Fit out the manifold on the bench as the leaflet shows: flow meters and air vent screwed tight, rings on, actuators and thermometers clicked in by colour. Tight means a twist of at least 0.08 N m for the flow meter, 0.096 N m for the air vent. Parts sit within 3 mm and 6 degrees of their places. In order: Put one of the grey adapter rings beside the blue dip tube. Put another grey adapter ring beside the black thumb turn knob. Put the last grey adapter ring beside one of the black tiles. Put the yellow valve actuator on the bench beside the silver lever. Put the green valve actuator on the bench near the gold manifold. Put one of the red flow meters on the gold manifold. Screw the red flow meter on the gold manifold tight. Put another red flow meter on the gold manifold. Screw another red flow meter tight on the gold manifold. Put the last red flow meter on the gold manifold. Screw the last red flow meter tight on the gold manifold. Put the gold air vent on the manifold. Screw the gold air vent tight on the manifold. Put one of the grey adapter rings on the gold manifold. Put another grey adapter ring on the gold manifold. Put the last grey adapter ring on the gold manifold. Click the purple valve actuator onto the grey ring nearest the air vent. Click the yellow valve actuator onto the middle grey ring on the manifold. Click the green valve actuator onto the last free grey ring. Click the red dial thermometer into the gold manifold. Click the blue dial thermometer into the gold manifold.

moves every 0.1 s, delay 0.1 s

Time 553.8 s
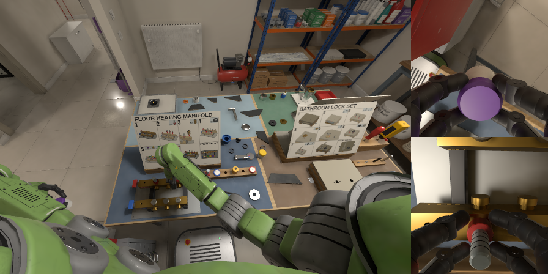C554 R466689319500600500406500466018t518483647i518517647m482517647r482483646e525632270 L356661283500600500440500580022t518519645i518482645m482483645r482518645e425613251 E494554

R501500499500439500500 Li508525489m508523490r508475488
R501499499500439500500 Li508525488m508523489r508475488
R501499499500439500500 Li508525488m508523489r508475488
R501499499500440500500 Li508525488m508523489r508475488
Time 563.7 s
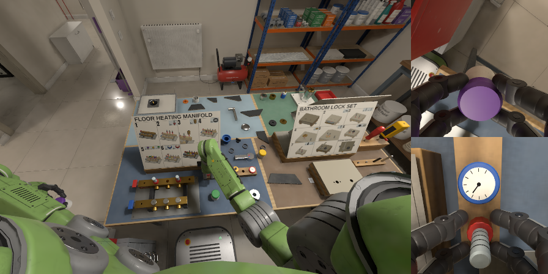C554 R504699331500600500510500400020t519482647i518518647m482518647r482482647e541630264 L356661283500600500440500580022t518519645i518482645m482483645r482518645e424613251 E494554

Li508525488m508523489r508475488
Li508525488m508523489r508475488
Rt500504500i500495500m500495500r500505500 Li508525488m508523489r508475488
Rt500505500i500494500r500506500 Li508525488m508523489r508475488
Rm500495500 Li508525488m508523489r508475488
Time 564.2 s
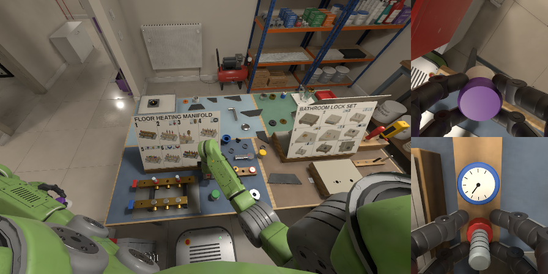C554 R504699332500600500510500400014t519485647i518515647m482515647r482485647e541630264 L356661283500600500440500580022t518519645i518482645m482483645r482518645e424613251 E494554

Rt500505500i500494500m500494500r500506500 Li508525488m508523489r508475488
Rt500505500i500494500m500495500r500506500 Li508525488m508523489r508475488
Rt500505500i500494500m500494500r500506500 Li508525488m508523489r508475488
Rt500505500i500494500m500494500r500506500 Li508525488m508523489r508475488
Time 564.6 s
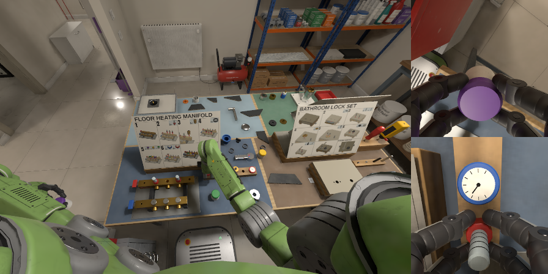C554 R504699332500600500510500400003t519491647i518509647m482509647r482491647e541630264 L356661283500600500440500580022t518519645i518482645m482483645r482518645e424613251 E494554

Rt500503500i500499499r500501499 Li508525488m508523489r508475488
Rt499510495i500484492m500484492r500516492 Li508525488m508523489r508475488
Rt499524486i500465477m500466477r500535477 Li508525488m508523489r508475488
Rt499533477i500454462m500455462r500546462 Li508525488m508523489r508475488
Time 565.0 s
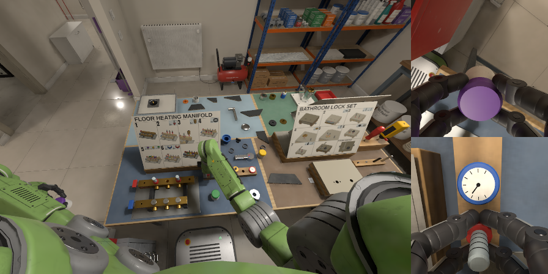C554 R504699331500600500510500400000t519494646i518506646m482505646r482494646e541630264 L356661283500600500440500580022t518519645i518482645m482483645r482518645e424613251 E494554

Rm500457463r500545463 Li508525488m508523489r508475488
R501494499i500456464m500457464e500495500 Li508525488m508523489r508475488
R501480499e500491499 Li508525488m508523489r508475488
R499466498500499500500e500488500 Li508525488m508523489r508475488
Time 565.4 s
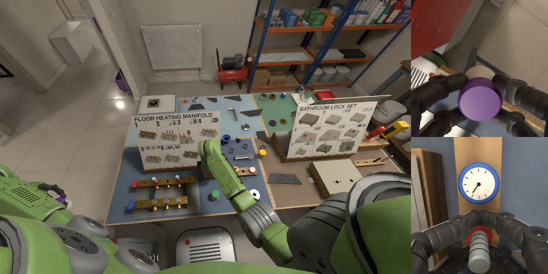C554 R504696331500600500510500400000t519496645i518505646m482505646r482495646e541629264 L356661283500600500440500580022t518519645i518482645m482483645r482518645e424613251 E494554

R492455497500496500500e497485501 Li508525488m508523489r508475488
R487454495500488500500 Li508525488m508523489r508475488
R484465494500474500500 Li508525488m508523489r508475488
R483477494499462500500 Li508525488m508523489r508475488
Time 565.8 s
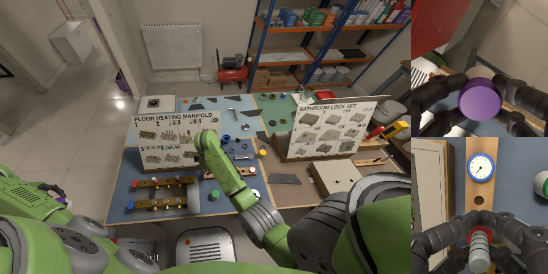C554 R499679330499600501528501404000t519496645i518505646m482505646r482495646e540622264 L356661283500600500440500580022t518519645i518482645m482483645r482518645e424613251 E494554

R482484494499457500500 Li508525488m508523489r508475488
R479485494500457500500 Li508525488m508523489r508475488
R478487492500457500500 Li508525488m508523489r508475488
R476488491500457500500 Li508525488m508523489r508475488
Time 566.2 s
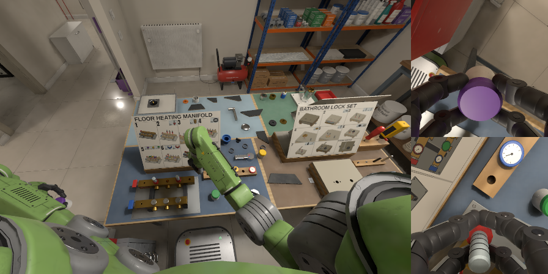C554 R490673327500600500578500437000t519496645i518505646m482505646r482495646e537618266 L356661283500600500440500580022t518519645i518482645m482483645r482518645e424613251 E494554

R476489492500457501500 Li508525488m508523489r508475488
R475491492500457501500 Li508525488m508523489r508475488
R476492492500457500500 Li508525488m508523489r508475488
R476493492500457500500 Li508525488m508523489r508475488
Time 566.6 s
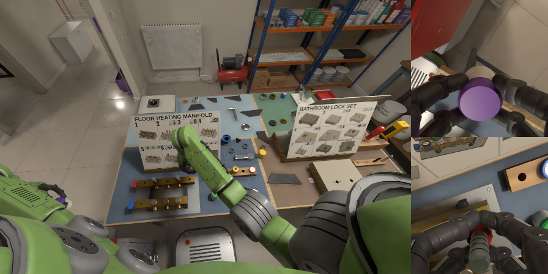C554 R480670324500600500600500494000t519496645i518505646m482505646r482495646e532614268 L356661283500600500440500580022t518519645i518482645m482483645r482518645e424613251 E494554

R476494492500458501500 Li508525488m508523489r508475488
R477496492500458501500 Li508525488m508523489r508475488
R477497492500457500500 Li508525488m508523489r508475488
R476497492500457500500 Li508525488m508523489r508475488
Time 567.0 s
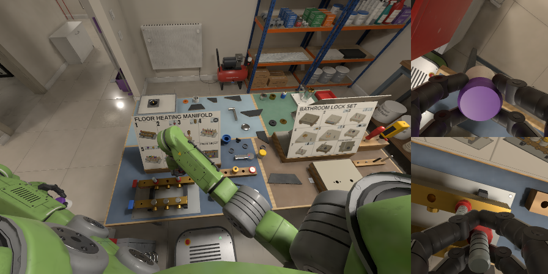C554 R470668321500600499585500552000t519496645i518505646m482505646r482495646e527610270 L356661283500600500440500580022t518519645i518482645m482483645r482518645e425613251 E494554

R476497492500457501500 Li508525488m508523489r508475488
R477499492500457501500 Li508525488m508523489r508475488
R479501492500458501500 Li508525488m508523489r508475488
R482505493500463501500 Li508525488m508523489r508475488
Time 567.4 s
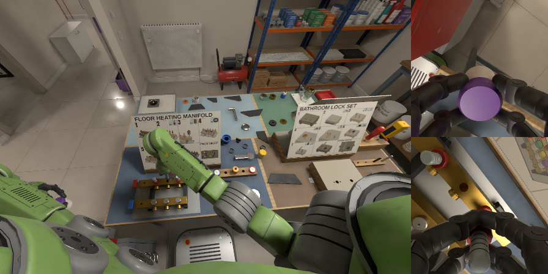C554 R460668318501600499540500592000t519496645i518505646m482505646r482495646e521607271 L356661283500600500440500580022t518519645i518482645m482483645r482518645e425613251 E494554

R487512495500475501500 Li508525488m508523489r508475488
R492516496500488500500 Li508525488m508523489r508475488
R497510498500496500500 Li508525488m508523489r508475488
R500502499500499501500 Li508525488m508523489r508475488
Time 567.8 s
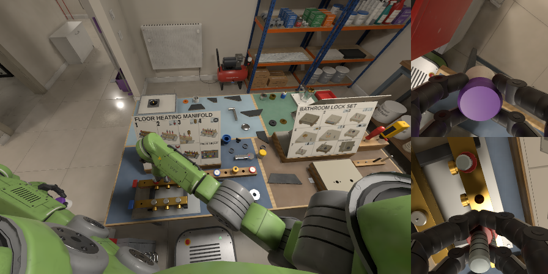C554 R455673317501600499517501599000t519496645i518505646m482505646r482495646e518608272 L356661283500600500440500580022t518519645i518482645m482483645r482518645e425613251 E494554

Li508525488m508523489r508475488
R502499499 Li508525488m508523489r508475488
R500504499 Li508525488m508523489r508475488
R495513500501500500500 Li508525488m508523489r508475488
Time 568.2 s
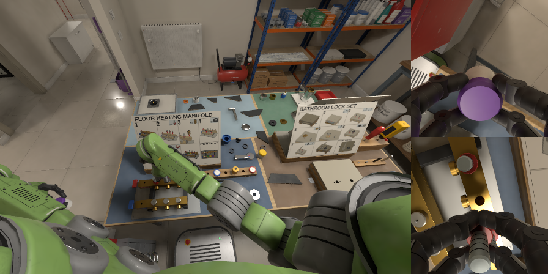C554 R455674317500600499516501599000t519496645i518505646m482505646r482495646e518608272 L356661283500600500440500580022t518519645i518482645m482483645r482518645e425613251 E494554

R492521501501500501500 Li508525488m508523489r508475488
R494525501501500501500 Li508525488m508523489r508475488
R498523500 Li508525488m508523489r508475488
R500518499 Li508525488m508523489r508475488
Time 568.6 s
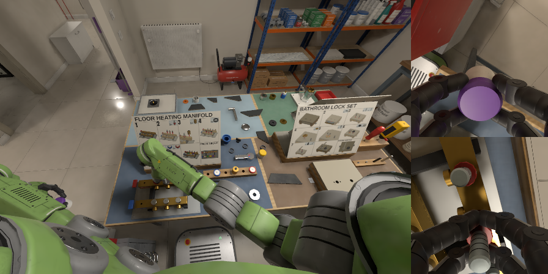C554 R453683318500600500516500599000t519496645i518505646m482505646r482495646e516612273 L356661283500600500440500580022t518519645i518482645m482483645r482518645e425613251 E494554

R501512498 Li508525488m508523489r508475488
R502510498 Li508525488m508523489r508475488
R502509499 Li508525488m508523489r508475488
Li508525488m508523489r508475488
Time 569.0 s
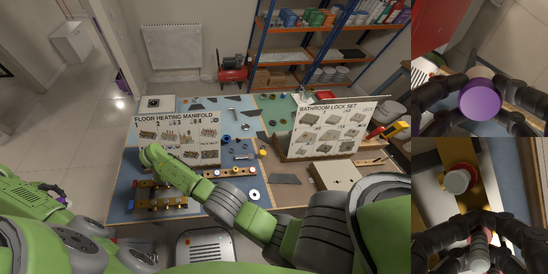C554 R452688318500600500516500599000t519496645i518505646m482505646r482496645e515614273 L356661283500600500440500580022t518519645i518482645m482483645r482518645e425613251 E494554

R502502499r500543464 Li508525488m508523489r508475488
Li508525488m508523489r508475488
Li508525488m508523489r508475488
R502501499500508500500 Li508525488m508523489r508475488
R502501499500528500500 Li508525488m509523489r508475488
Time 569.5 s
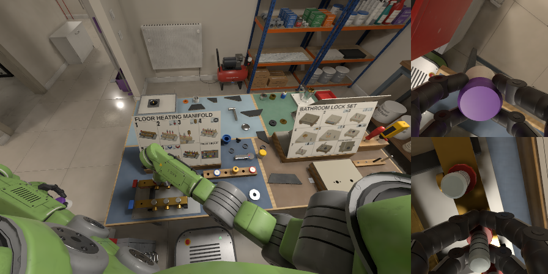C554 R452688318500600500517500599000t519496645i518505646m482505646r482496645e515614274 L356661283500600500440500580022t518519645i518482645m482483645r482518645e425613251 E494554

R502501499500547500500 Li508525488m509523489r508475488
R502501499500555500500 Li508525488m509523489r508475488
R502501499500556500500 Li508525488m509523489r508475488
R502501499500556500500 Li508525488m509523489r508475488
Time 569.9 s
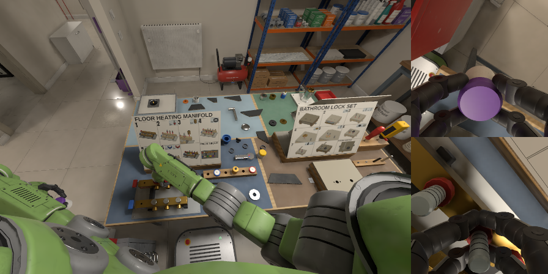C554 R452688318500600500572500569000t519495645i518505646m482505646r482496645e515617273 L356661283500600500440500580022t518519645i518482645m482483645r482518645e425613251 E494554

R502501499500556500500 Li508525488m509523489r508475488
R502501499500556500500i500457464 Li508525488m509523489r508475488
R502501499500556500500 Li508525488m509523489r508475488
R502501499500556500500 Li508525488m509523489r508475488
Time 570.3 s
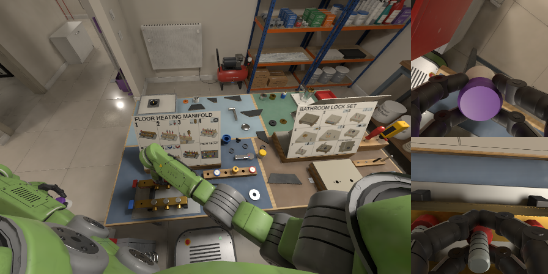C554 R452688318500600500600500497000t519495645i518504646m482505646r482496645e515619273 L356661283500600500440500580022t518519645i518482645m482483645r482518645e425613251 E494554

R502501499500556500500 Li508525488m509523489r508475488
R502501499500556500500 Li508525488m509523489r508475488
R502501499500557500500 Li508525488m509523489r508475488
R502501499500556499500 Li508525488m509523489r508475488
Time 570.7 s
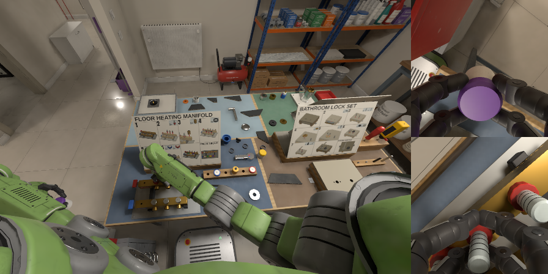C554 R452689318500600500569500427000t519496645i518505646m482505646r482496645e516622273 L356661283500600500440500580022t518519645i518482645m482483645r482518645e425613251 E494554

R502501499500556499500 Li508525488m509523489r508475488
R503501499500556500500 Li508525488m509523489r508475488
R503501499500557500500 Li508525488m509523489r508475488
R503501499499556500500e499502501 Li508525488m509523489r508475488
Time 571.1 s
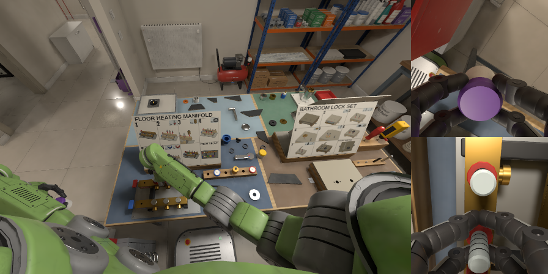C554 R452689318500600500496500400000t519496645i518505646m482505646r482496645e516625273 L356661283500600500440500580022t518519645i518482645m482483645r482518645e425613251 E494554

R503501499499556500500 Li508525488m509523489r508475488
R503501499500556500500 Li508525488m509523489r508475488
R503501499500556500500 Li508525488m509523489r508475488
R502501499500556500500 Li508525488m509523489r508475488
